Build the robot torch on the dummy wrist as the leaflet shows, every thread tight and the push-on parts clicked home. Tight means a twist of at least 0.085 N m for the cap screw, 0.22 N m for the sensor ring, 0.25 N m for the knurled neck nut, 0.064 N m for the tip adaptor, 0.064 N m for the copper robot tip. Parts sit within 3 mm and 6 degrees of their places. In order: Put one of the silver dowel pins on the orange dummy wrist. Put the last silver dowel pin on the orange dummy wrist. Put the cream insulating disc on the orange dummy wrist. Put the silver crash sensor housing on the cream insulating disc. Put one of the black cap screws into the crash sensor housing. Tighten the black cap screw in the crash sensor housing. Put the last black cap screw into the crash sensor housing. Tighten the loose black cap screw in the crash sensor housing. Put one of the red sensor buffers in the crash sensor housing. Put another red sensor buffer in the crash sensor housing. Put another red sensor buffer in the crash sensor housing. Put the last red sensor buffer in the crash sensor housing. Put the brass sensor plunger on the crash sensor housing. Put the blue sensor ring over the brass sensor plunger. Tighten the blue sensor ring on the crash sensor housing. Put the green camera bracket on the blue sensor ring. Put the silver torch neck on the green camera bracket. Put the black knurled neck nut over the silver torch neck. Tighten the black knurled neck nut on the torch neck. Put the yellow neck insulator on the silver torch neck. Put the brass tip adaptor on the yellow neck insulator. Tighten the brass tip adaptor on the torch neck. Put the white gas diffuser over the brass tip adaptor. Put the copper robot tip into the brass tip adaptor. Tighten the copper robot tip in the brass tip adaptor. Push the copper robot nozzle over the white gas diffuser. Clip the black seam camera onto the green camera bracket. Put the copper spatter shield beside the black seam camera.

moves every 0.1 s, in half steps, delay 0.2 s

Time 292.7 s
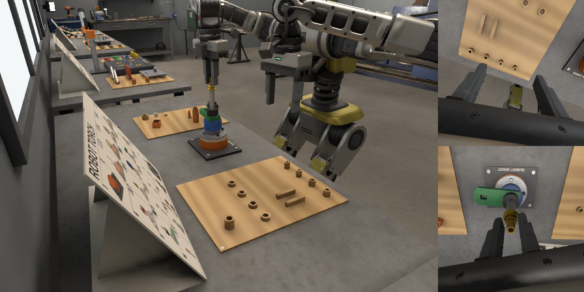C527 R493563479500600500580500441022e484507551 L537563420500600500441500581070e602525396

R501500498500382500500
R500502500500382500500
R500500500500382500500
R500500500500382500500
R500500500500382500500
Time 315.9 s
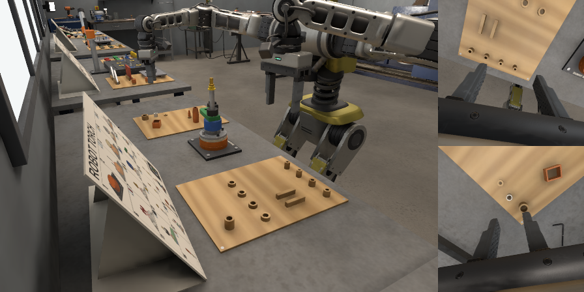C527 R430584554500600500493500400034e485521601 L537563420500600500441500581070e603525396

R501596498
R501572498
R501548498
R501524498
R500506500
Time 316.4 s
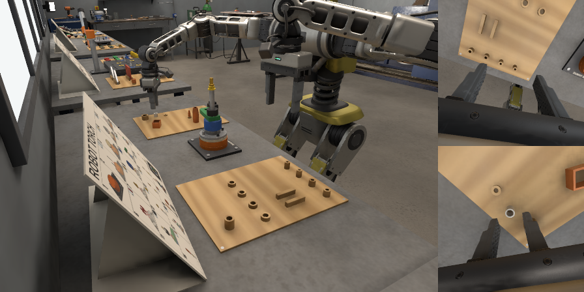C527 R430607554500600500493500400034e483530598 L537563420500600500441500581070e602525396

hold
hold
hold
R500516500
R501530503
R501534503
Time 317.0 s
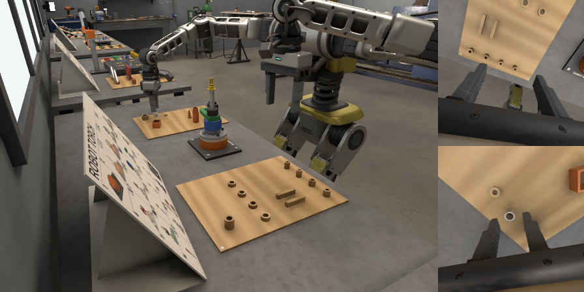C527 R430609554500600500493500400034e483530598 L537563420500600500441500581070e602525396

R499528502
R499518502
hold
hold
R500498500500500500466
